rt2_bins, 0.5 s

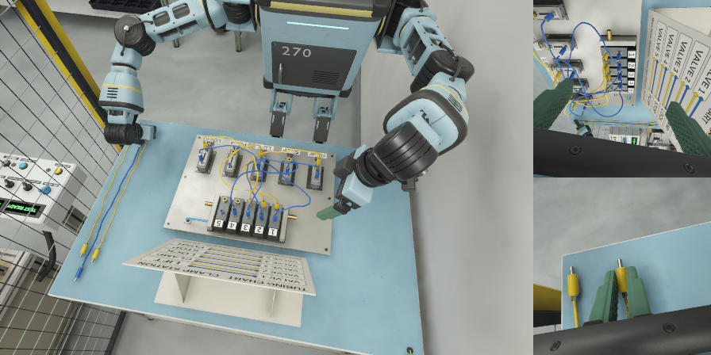R 270 -571 22, -71 -1 -71, 0 100 -1, 11. L 619 74 343, -9 -37 -93, 97 -25 1, 110. Base. Camera 943 -26 911, -51 -7 -86, -15 99 1

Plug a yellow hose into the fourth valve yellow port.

0 120 132 205 129 95 148 254 128 128 128 128 128 128 1 128 128 128
